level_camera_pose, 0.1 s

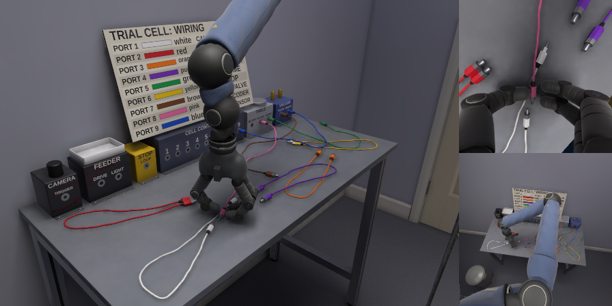R -11 495 741, 2 100 8, 97 0 -26, 17, tips 0 -21 159, 15 19 160, -15 19 160. Camera 505, 0 41 91, 100 0 0
R497624435502600508597500474017t500500500i500500500m500500500

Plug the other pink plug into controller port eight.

R500624434502600508597500474017i500501500m500500501
